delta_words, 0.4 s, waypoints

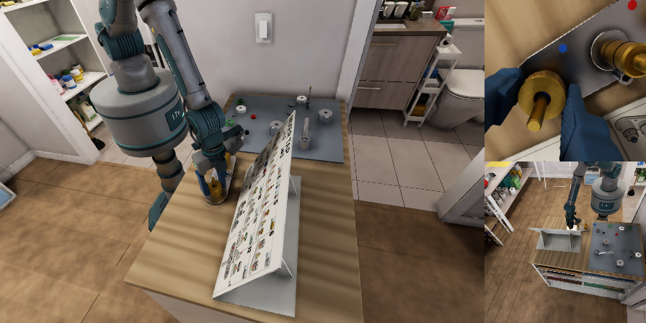R -115 569 483, 0 100 1, 84 -1 55, 43. Base. Camera 615, -6 70 71, 100 8 0

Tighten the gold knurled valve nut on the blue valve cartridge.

R right 5 up 1 near 7 tipnear 1 cw 17 close 10 B500500500
